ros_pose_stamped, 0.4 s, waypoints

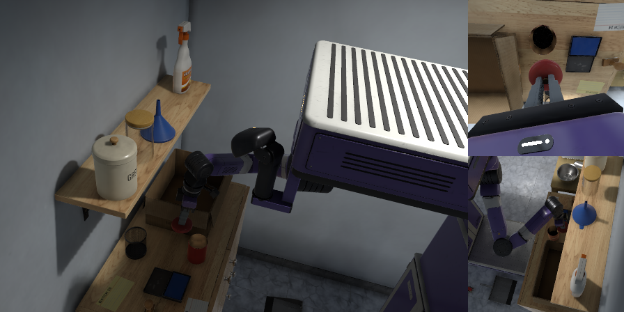R 694 -44 1019, 16 4 -99, -26 97 0, 13. Camera 417 908 2066, 11 -80 -59, -97 -22 13
pose: {position: {x: 0.6943, y: -0.0436, z: 1.0189}, orientation: {x: -0.130, y: 0.988, z: 0.009, w: 0.080}}
gripper: {position: 0.0134}

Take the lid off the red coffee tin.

pose: {position: {x: 0.7290, y: -0.0390, z: 0.9646}, orientation: {x: -0.130, y: 0.988, z: 0.010, w: 0.085}}
gripper: {position: 0.0000}
